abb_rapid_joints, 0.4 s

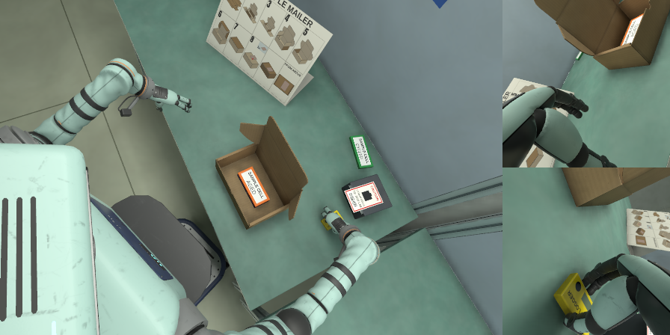R joints 24 27 -1 64 86 -81 -74, 519 -310 15, 34 -7 -94, 20 98 -1, 36, tips 13 15 104, 18 63 105, 4 63 105. L joints -3 33 7 121 82 -89 -8, 380 297 138, 17 0 -99, -70 70 -12, 74, tips 12 4 105, 18 -83 106, 3 -83 105. Torso joints 391. Base. Camera 136 -134 971, 32 14 -94, 69 -71 12
T_ROB_R: MoveAbsJ [24.2,26.6,-0.8,64.1,85.9,-80.7,-73.6], vmax, fine, tool0;
T_ROB_R: g_MoveTo 35.6;
T_ROB_R: Set_thumb [12.6,15.1,104.3];
T_ROB_R: Set_index [17.9,63.4,105.2];
T_ROB_R: Set_middle [3.6,63.3,105.1];
T_ROB_L: MoveAbsJ [-3.1,33.3,7.1,120.7,82.1,-89.0,-7.6], vmax, fine, tool0;
T_ROB_L: g_MoveTo 74.3;
T_ROB_L: Set_thumb [12.3,4.2,104.5];
T_ROB_L: Set_index [17.9,-82.6,105.7];
T_ROB_L: Set_middle [3.3,-82.8,105.3];
Set_torso [390.5];
Set_base [0.0,0.0,0.0];

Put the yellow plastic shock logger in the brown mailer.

T_ROB_R: MoveAbsJ [24.0,26.9,-0.8,64.8,86.1,-81.1,-73.0], vmax, fine, tool0;
T_ROB_R: g_MoveTo 20.0;
T_ROB_R: Set_thumb [14.7,36.6,99.3];
T_ROB_R: Set_index [16.8,50.1,102.1];
T_ROB_R: Set_middle [3.6,55.1,102.9];
T_ROB_L: MoveAbsJ [-3.1,33.3,7.1,120.8,82.1,-89.0,-7.6], vmax, fine, tool0;
T_ROB_L: g_MoveTo 74.2;
T_ROB_L: Set_thumb [12.4,4.6,104.5];
T_ROB_L: Set_index [17.9,-82.7,105.6];
T_ROB_L: Set_middle [3.3,-83.0,105.3];
